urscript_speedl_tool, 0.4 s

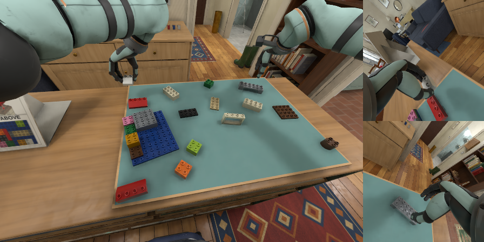R 308 252 469, 0 100 0, 30 0 95, 44, tips 13 11 104, 18 68 105, 4 67 105. L -169 257 393, 0 100 0, 100 0 7, 27, tips 12 -19 104, 18 -58 106, 3 -59 105. Base. Head -9 32. Camera 347, 4 77 64, 100 -5 0

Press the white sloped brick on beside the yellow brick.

speedl(in_tool([0.000, -0.001, -0.001, 0.00, 0.00, 0.00]), a=5) # right
rq_move(113) # right
set_thumb([0.000, 0.000, 0.000]) # right
set_index([0.000, 0.000, 0.000]) # right
set_middle([0.000, 0.000, 0.000]) # right
speedl(in_tool([-0.023, 0.002, -0.091, 0.00, 0.00, 0.00]), a=5) # left
rq_move(216) # left
set_thumb([0.000, 0.000, 0.000]) # left
set_index([0.000, 0.000, 0.000]) # left
set_middle([0.000, 0.000, 0.000]) # left
set_base([0.000, 0.000, 0.000])
set_head([0.00, 0.00])
